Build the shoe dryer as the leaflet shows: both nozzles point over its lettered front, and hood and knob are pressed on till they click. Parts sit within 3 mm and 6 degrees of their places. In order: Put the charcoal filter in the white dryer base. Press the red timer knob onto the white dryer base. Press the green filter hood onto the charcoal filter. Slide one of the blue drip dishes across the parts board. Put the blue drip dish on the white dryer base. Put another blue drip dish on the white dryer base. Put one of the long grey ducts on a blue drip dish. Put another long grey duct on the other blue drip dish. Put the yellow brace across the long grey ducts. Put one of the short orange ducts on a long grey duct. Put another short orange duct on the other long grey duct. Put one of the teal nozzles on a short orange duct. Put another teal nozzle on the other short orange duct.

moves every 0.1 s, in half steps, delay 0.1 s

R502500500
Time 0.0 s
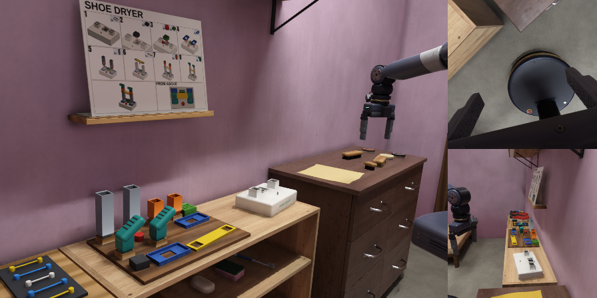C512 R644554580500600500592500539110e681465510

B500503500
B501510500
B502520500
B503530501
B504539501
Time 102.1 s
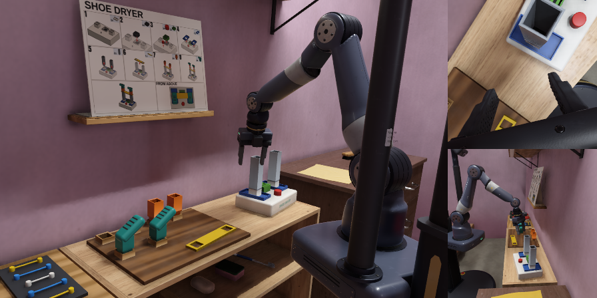C512 R527580559497597524599500515068e573472492

R461544420488538501500
R457544419488538501500
R454548417486538503500
R453548421488536503500
R452550417488536503500
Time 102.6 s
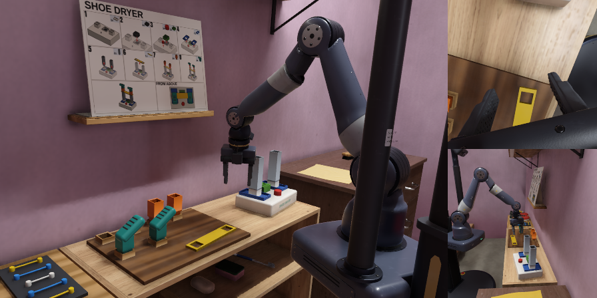C512 R515593537503599513598500480068e562475491

R452550415488536505500
R452554413490534505500
R454556415490532507500
R459554425490528507500
R468550440492522505500
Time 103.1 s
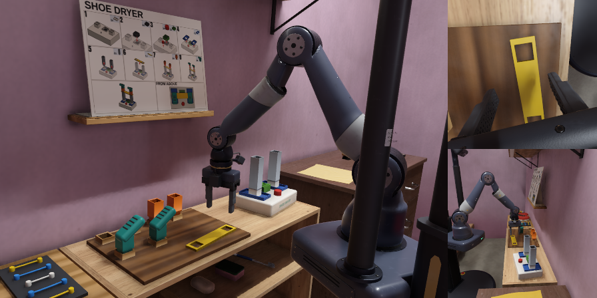C512 R502607515502600503587500450068e548482488

R479542459496516504500
R490532477498510502500
R499518490498506502500
hold
hold
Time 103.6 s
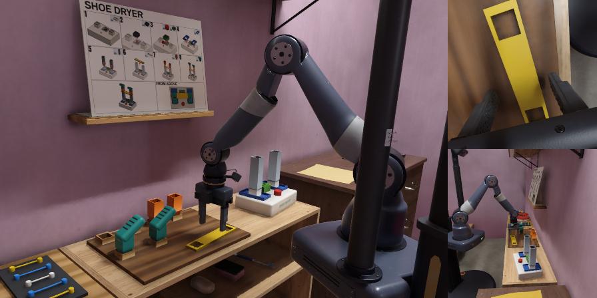C512 R497616507500600500580500441068e541488486

hold
hold
hold
R502498502
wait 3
R502512500
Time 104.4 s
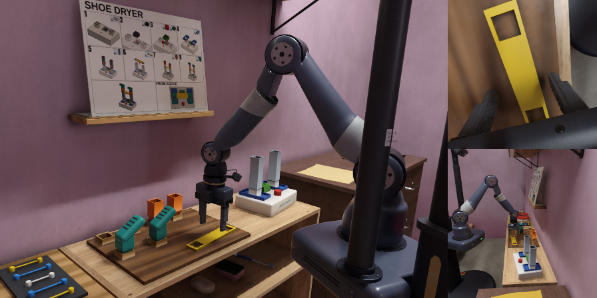C512 R497616507500600500581500441068e541488487

R502524500
R502532500
R504534500
R504528500
R502518500
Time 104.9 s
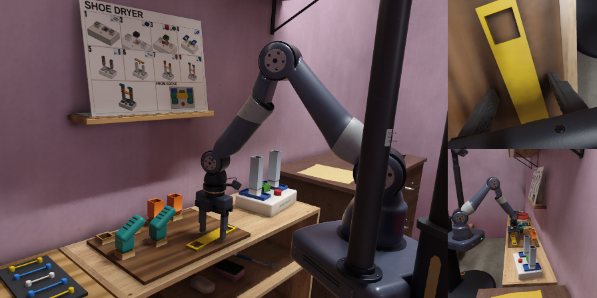C512 R498624507500600500581500441068e537492488

R502508500
R502502500
hold
hold
R502498500500498500460
R502498500500498500460
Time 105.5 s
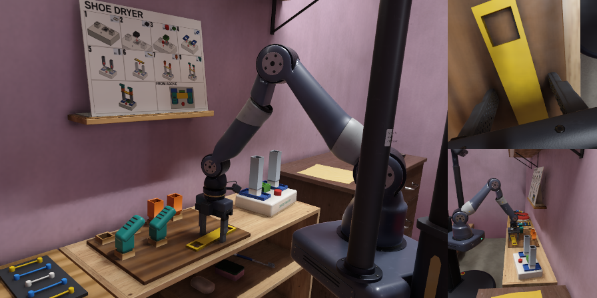C512 R498626507500600500581500441068e536493489

R502498500500500500460
R502498500500500500460
R502500500500500500460
R500500500500500500490
R502500500500500500490
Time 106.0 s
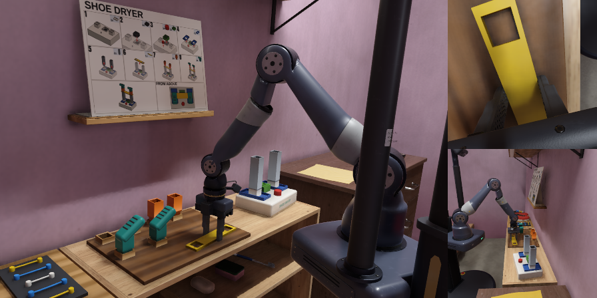C512 R498625507500600500581500441041e536493489

R502500500500500502490
hold
hold
R502492498
R502478498
R504464502
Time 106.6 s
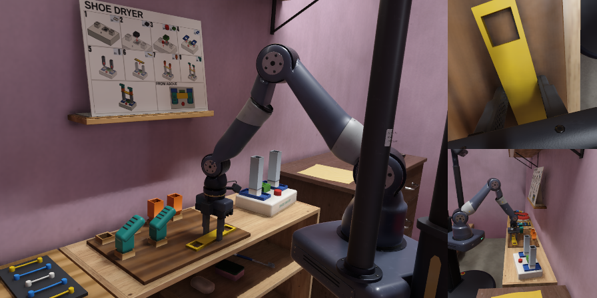C512 R498625507500600500581500441041e536493489

R511456507
R515462511
R513472511
R511486507
R506494504
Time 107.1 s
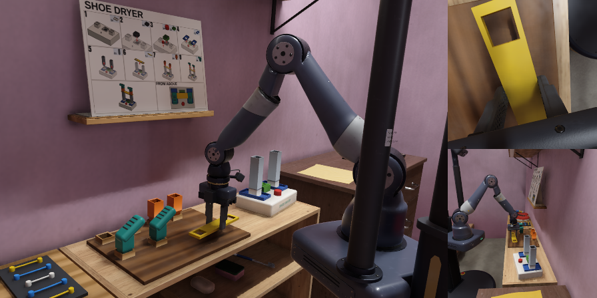C512 R500616509500600500581500441041e542487488

hold
hold
R509486509
R519472521
R533456538
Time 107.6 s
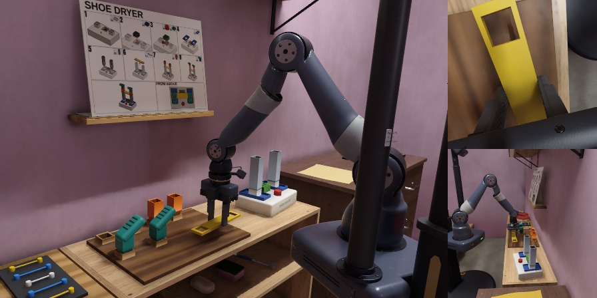C512 R502614511500600500581500441041e544486488

R546444553500500498500
R554436563
R560434566
R561438568
R561438572
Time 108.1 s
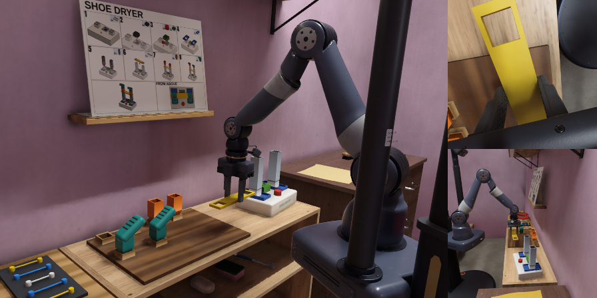C512 R515598526500600500581500441041e558477491

R559438576
R557438574
R555442577
R555446579
R550452583502502498500
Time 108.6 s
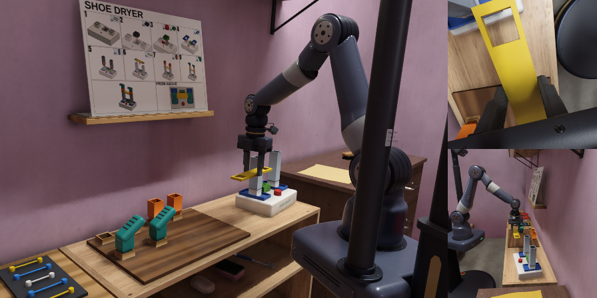C512 R530582547500600500581500441041e571473493

R546456589
R542462595502500500500
R539468600
R533478602500498500500
R527488602
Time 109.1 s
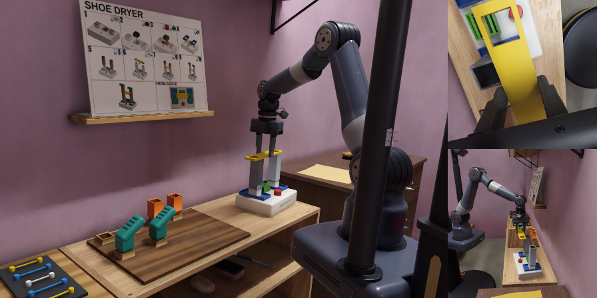C512 R542572572500600500581500441041e576476502

R522496597
R518500587502498500500
R512504563
R507506542
R503508520
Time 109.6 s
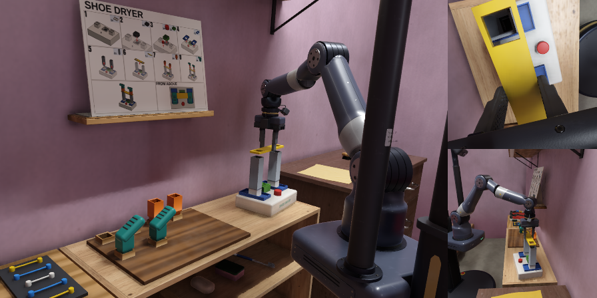C512 R547572594501600500582500442041e575487518

R500510504
R500508498
hold
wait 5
R502498496
hold
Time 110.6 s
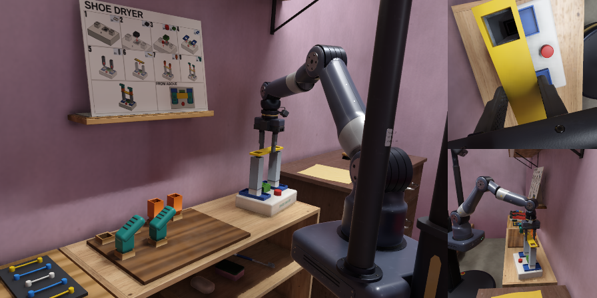C512 R546574596501600501582500442041e575489520

R502498498
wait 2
R502502500
R502508500500498500500
R502508498
R502506498
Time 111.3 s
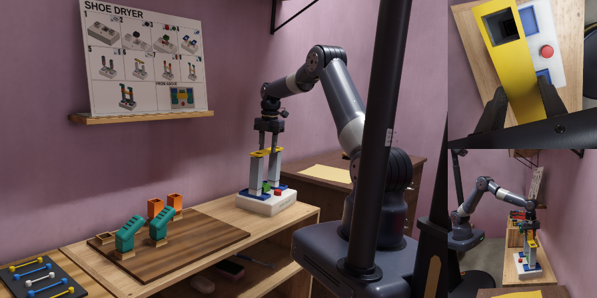C512 R547575596501600500582500443041e575489521

R500504500500500502500
R500504500
R502502498
R502502498
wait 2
R502502498500500500522
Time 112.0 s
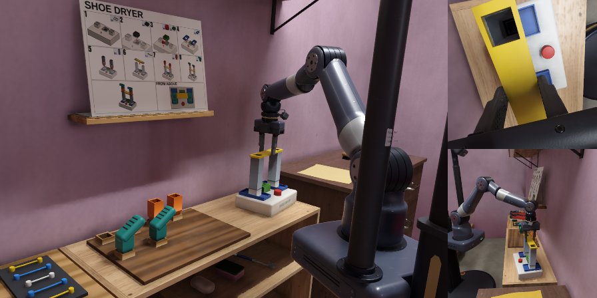C512 R547576596500600500582500443041e575490521

hold
hold
hold
hold
hold
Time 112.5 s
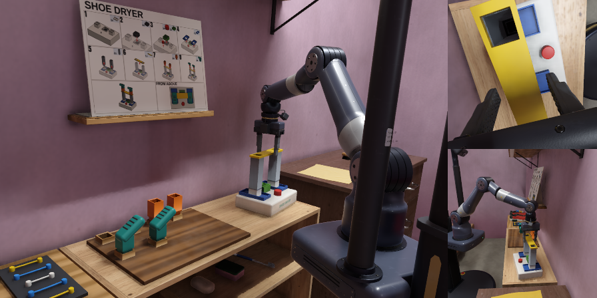C512 R547576596500600500582500443063e575490521

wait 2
R500492498
R500478498
R493472490502492498500
R481474479504482498500
R461482462506474496500
R440486448506468496500
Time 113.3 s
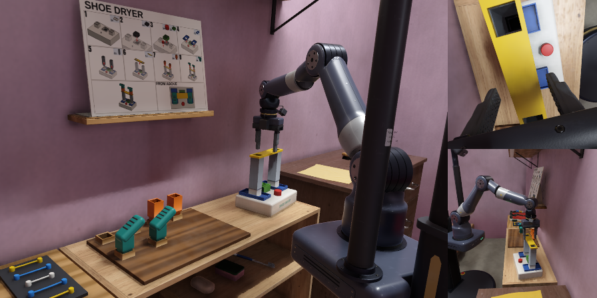C512 R544572594501600502586500449063e574487518

R426490437508464495500
R425496431508464497500
R429504433508466497500
R432508436508464497500
R432514440508464499500
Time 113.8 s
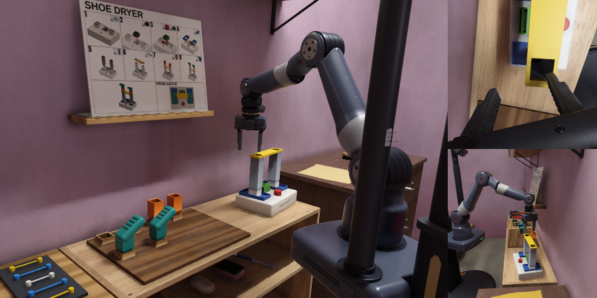C512 R526571578503599509597499478063e567481507

R438520446508466501500
R440526448508464501500
R441528452508464501500
R441532456508464503500
R441536456508464503500
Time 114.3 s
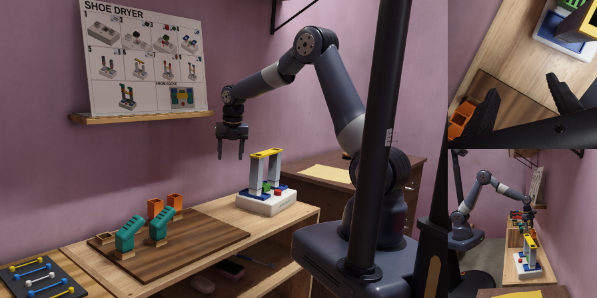C512 R508577564499598518599499512063e560480499

R441536454508464503500
R439534454506466504500
R437538454506466506500
R435542452508464505500
R435542450508464505500
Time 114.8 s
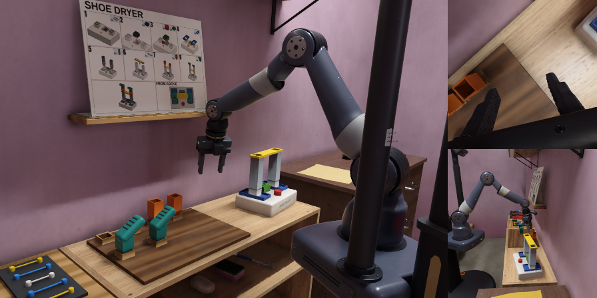C512 R490587552489597523590500544063e552483495

R433544450506464506500
R439542456504468506500
R449540461504474506500
R462530470502482506500
R475518480502488504500
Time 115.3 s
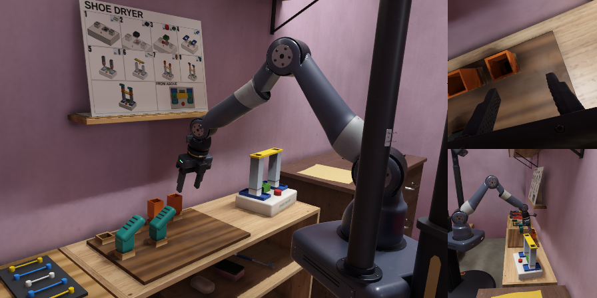C512 R473599540478595524572499569063e542489493

R487508489502494502500
R496502494
hold
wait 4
R502498502
hold
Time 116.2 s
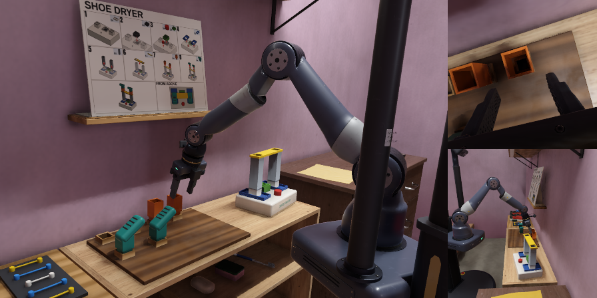C512 R469602537475594524568500573063e540491492

hold
hold
R493512509
R481524517
R472538526
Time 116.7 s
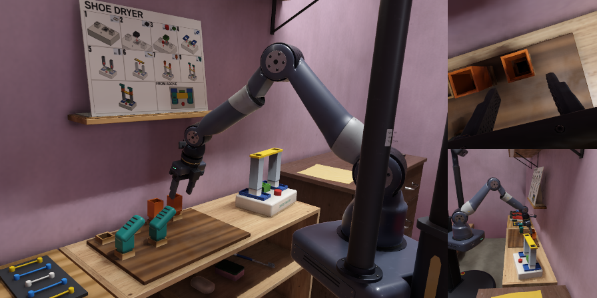C512 R468604538475594524569500573063e539492493

R468540530
R476534526
R485520517
R494508506
hold
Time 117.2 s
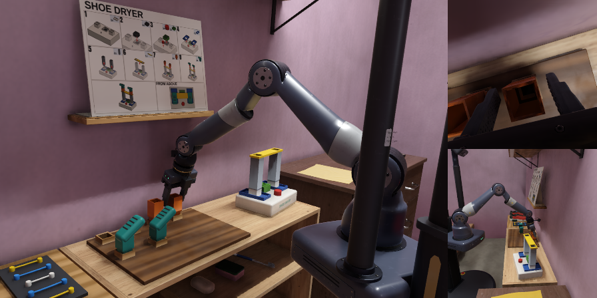C512 R461612544475594524569500573063e532502498

hold
R502496500
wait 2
R502498500498498500460
R502498500498498500460
R502498500500500500460
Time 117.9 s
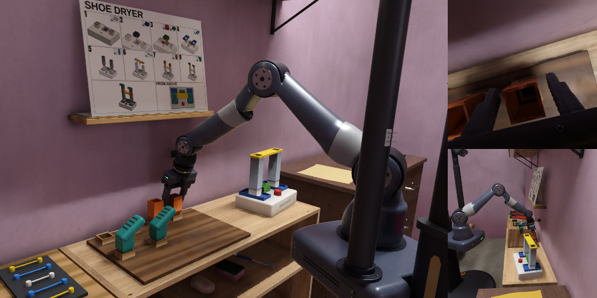C512 R461613544475594523568500573059e532503498

R502498498502500500460
R502498498500500500460
R502498498500500500463
R502498500
hold
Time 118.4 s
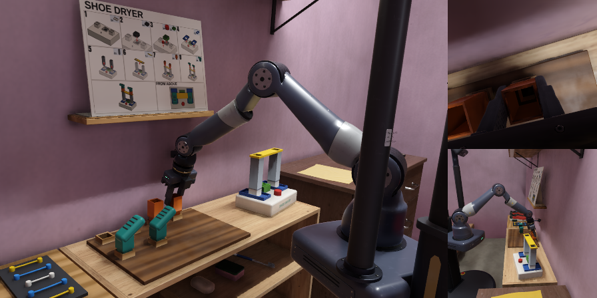C512 R461613544475594523568500573037e532503498

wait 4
R502490500
R504478500
R504466500500500502500
R506460500
R510460499500500502500
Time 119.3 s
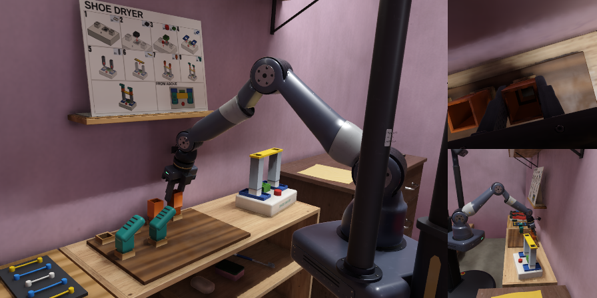C512 R461608544475594523568500573037e533501497

R512472501502500504500
R510484503
R506494502
hold
hold
R514486503
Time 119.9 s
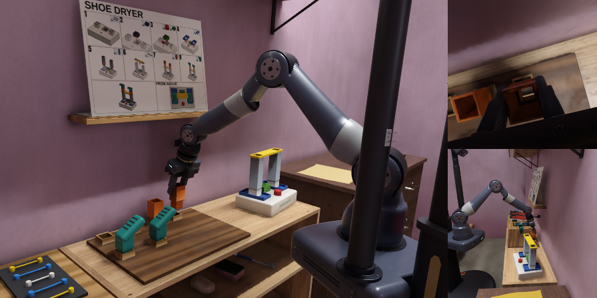C512 R463603545473593524568501573037e537496496

R529474508502498502500
R547462519502496504500
R562454526500494502500
R572442533500492502500
R574438535500492500500
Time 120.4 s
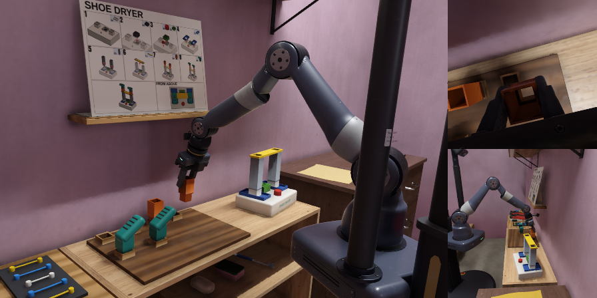C512 R472596549471592524566501575037e545489497

R577436537498492498500
R577440537498492498500
R577442537500492498500
R579440537500494498500
R579438539498496498500
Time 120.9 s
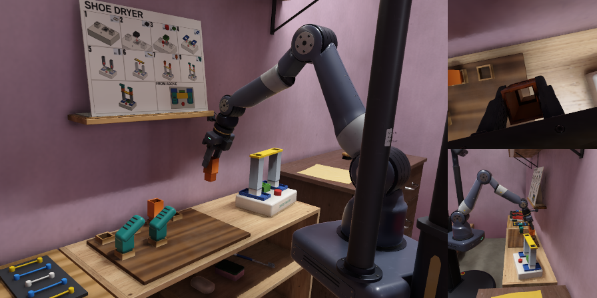C512 R493579559469593521559501580037e561478496

R579440541
R577442541498498498500
R581442543
R581450545500500498500
R581458545
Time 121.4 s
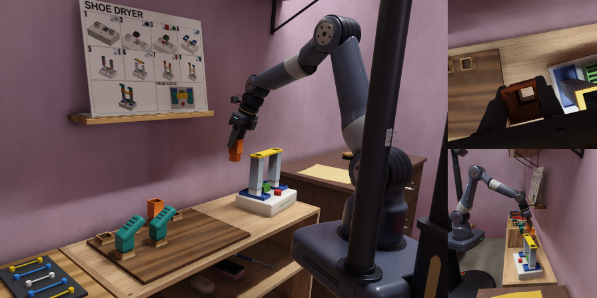C512 R514563570470593519557502582037e574473495

R575470545500500498500
R563480542
R546492533502500498500
R529500520
R515506511502500498500
